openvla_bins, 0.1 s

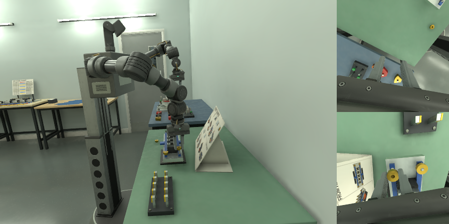R 55 183 1020, 6 97 23, -99 9 -13, 24. L 73 -178 1560, 7 97 23, -96 13 -26, 36. Base. Camera 552, -6 -97 -23

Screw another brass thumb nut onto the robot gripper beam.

129 129 129 130 128 128 0 128 128 128 128 128 128 84 128 128 128
